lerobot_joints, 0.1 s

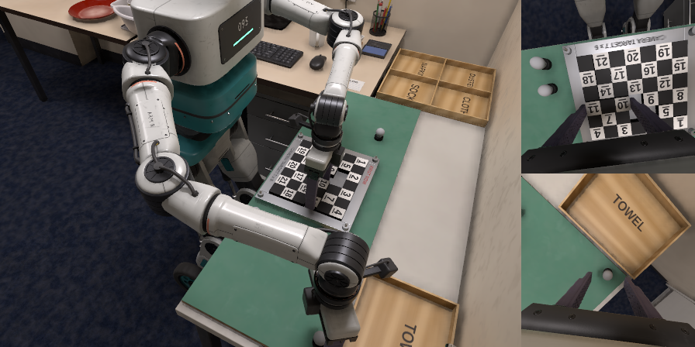R joints 77 50 -75 54 -100 90 -31, 562 -467 74, 0 0 -100, 57 -82 0, 76. L joints 84 -8 -97 71 -93 82 -100, 422 -113 48, 0 0 -100, 1 100 0, 100. Torso joints 355. Base. Camera 586 -760 788, -32 62 -72, 89 45 -1
{"right_j1.pos": 77.3, "right_j2.pos": 49.7, "right_j3.pos": -74.7, "right_j4.pos": 54.2, "right_j5.pos": -100.0, "right_j6.pos": 89.7, "right_j7.pos": -31.4, "right_grip.pos": 59, "left_j1.pos": 84.5, "left_j2.pos": -8.4, "left_j3.pos": -97.1, "left_j4.pos": 71.5, "left_j5.pos": -93.4, "left_j6.pos": 82.5, "left_j7.pos": -99.8, "left_grip.pos": 78, "t1.pos": 355.2, "forward.pos": 0.0, "left.pos": 0.0, "turn_left.pos": 0.0}

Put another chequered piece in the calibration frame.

{"right_j1.pos": 77.3, "right_j2.pos": 49.7, "right_j3.pos": -74.7, "right_j4.pos": 54.2, "right_j5.pos": -100.0, "right_j6.pos": 89.7, "right_j7.pos": -31.4, "right_grip.pos": 59, "left_j1.pos": 84.1, "left_j2.pos": -8.6, "left_j3.pos": -97.4, "left_j4.pos": 71.0, "left_j5.pos": -93.6, "left_j6.pos": 82.1, "left_j7.pos": -100.0, "left_grip.pos": 74, "t1.pos": 355.3, "forward.pos": -0.1, "left.pos": 0.0, "turn_left.pos": 0.0}
